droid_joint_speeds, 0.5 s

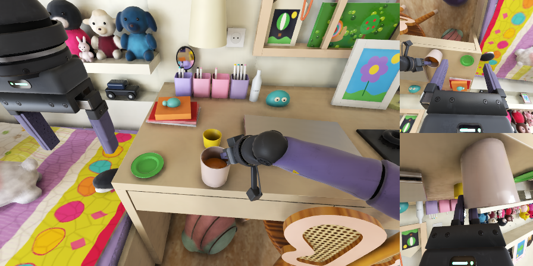R joints 80 36 -88 95 -128 47 -139, 483 -42 74, 56 36 -74, -50 87 5, 7. L joints -8 137 41 114 -41 86 -134, 282 166 298, 0 0 -100, 0 100 0, 68. Torso joints 330. Camera 135 7 445, 76 6 -65, 8 -100 0

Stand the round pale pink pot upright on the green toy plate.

[0.19, -0.19, 0.07, -0.01, 0.12, 0.24, 0.08, 1.00, 0.00, 0.00, 0.00, 0.00, 0.00, 0.00, 0.00, 0.00, 0.000]
